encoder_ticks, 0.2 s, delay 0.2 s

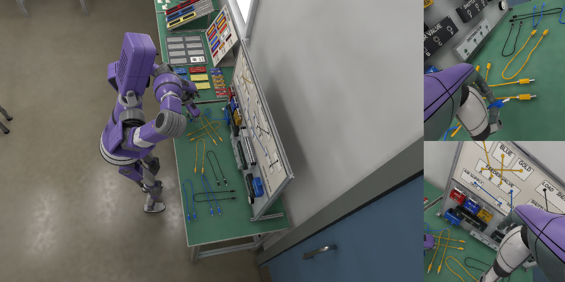R joints 157 25 -94 124 -73 84 -82, 291 6 504, 0 0 -100, 100 0 0, 72, tips 15 -12 123, 15 106 124, 6 44 74, -10 40 66. L joints 29 60 -48 116 61 -45 0, 346 162 69, -11 -10 -99, -71 70 1, 1, tips 17 -35 106, 19 -56 108, 7 -45 63, -10 -43 56. Torso joints 527. Base. Camera 153 -886 1576, 17 50 -85, 98 -19 8
3832,2330,976,3463,1215,2999,1115,72,15,-12,123,15,106,124,6,44,74,-10,40,66,2380,2729,1505,3365,2745,1532,2052,1,17,-35,106,19,-56,108,7,-45,63,-10,-43,56,527,0,0,2048

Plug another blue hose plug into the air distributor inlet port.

3832,2331,976,3463,1215,2999,1116,72,15,-12,123,16,106,124,6,44,74,-10,40,66,2357,2654,1543,3396,2550,1436,2333,0,18,-46,101,21,-46,102,7,-45,63,-10,-43,56,527,0,0,2048
